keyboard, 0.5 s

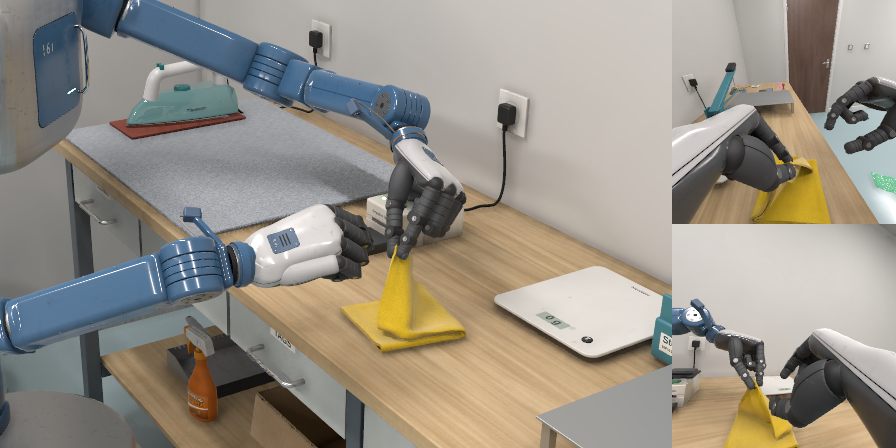R 33 707 1547, 56 55 62, 75 -66 -9, 22, tips 21 36 177, 22 97 178, 9 62 106, -14 57 94, -31 56 85. L 122 735 1642, -29 81 -50, -68 19 71, 0, tips 20 -51 177, 24 -73 178, 9 -64 89, -14 -61 80, -31 -59 73. Camera 861, 1 39 92, 100 -2 0

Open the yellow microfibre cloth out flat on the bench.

R> a8 s9 k4 q2 j3 x1 L> d15 f2 s5 q1 l4
